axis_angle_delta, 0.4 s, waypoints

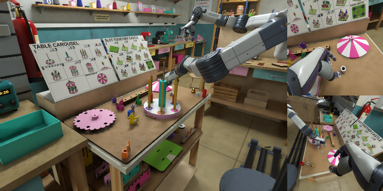R 652 -161 363, -33 20 -92, 51 86 1, 21, tips 15 22 124, 15 72 125, 6 43 74, -10 41 66, -21 39 59. L 625 106 89, 11 -36 -93, -96 -28 0, 26, tips 15 -18 125, 15 -76 126, 6 -44 75, -10 -40 66, -22 -39 59. Base. Camera 103 1052 471, 57 -72 -39, -78 -62 0

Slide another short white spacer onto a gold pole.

right position: 0.0 0.0 0.0; rotation: 0.77 0.64 0.06 0.5; gripper: 2.1; thumb: 0.0 0.0 0.0; index: 0.0 0.0 0.0; middle: 0.0 0.0 0.0; ring: 0.0 0.0 0.0; little: 0.0 0.0 0.0
left position: -0.1 -0.5 -1.1; rotation: -0.03 0.03 -1.00 0.9; gripper: 2.6; thumb: 0.0 0.0 0.0; index: 0.0 0.0 0.0; middle: 0.0 0.0 0.0; ring: 0.0 0.0 0.0; little: 0.0 0.0 0.0
base: 0.0 0.0 0.0
